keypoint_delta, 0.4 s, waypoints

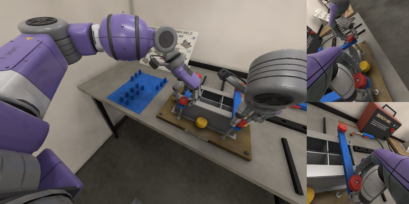R 286 290 198, 0 100 0, 92 -1 39, 39, tips 15 19 125, 24 72 126, 6 74 126, -10 42 57. L 119 291 299, -1 100 0, -92 -1 39, 39, tips 14 -20 124, 24 -74 126, 6 -74 126, -10 -42 57. Base. Camera 437, 0 71 70, 100 0 0

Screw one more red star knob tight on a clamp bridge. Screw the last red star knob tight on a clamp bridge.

R501499499521500468473501533t500500500i499503500m500502499r500499508 L499499498496501461510499541t500502500i500499500m500499499r500502508 B500500500
